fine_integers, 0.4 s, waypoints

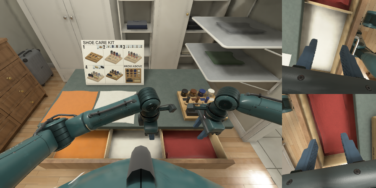R 372 -250 937, 0 10 -99, 100 1 0, 44. L 370 -46 936, 0 -10 -99, -100 0 0, 44. Base. Head 0 45. Camera 111 0 1427, 71 0 -71, 0 -100 0
37227,-24994,93696,-21600,-21750,-1112,4447,37018,-4558,93598,21690,-21710,1119,4415,0,0,0,-2,7865

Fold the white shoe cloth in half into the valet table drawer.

37221,-24952,93720,-21600,-21752,-1108,4447,37016,-4529,93593,21688,-21706,1121,4415,-3,6497,12,11,7865
